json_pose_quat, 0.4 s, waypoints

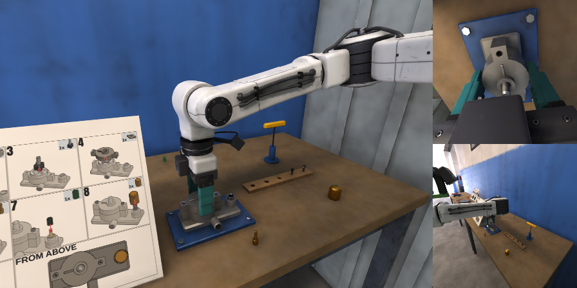R 751 278 67, 0 1 -100, 99 10 0, 64. Base. Camera 356 364 364, 88 -29 -37, -31 -95 -2
{"arm": {"position": [0.751, 0.278, 0.067], "rotation": [0.004, -0.669, -0.743, -0.001], "gripper": 0.064}, "base": [0.000, 0.000, 0.000]}

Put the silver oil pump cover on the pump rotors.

{"arm": {"position": [0.750, 0.278, 0.065], "gripper": 0.054}}
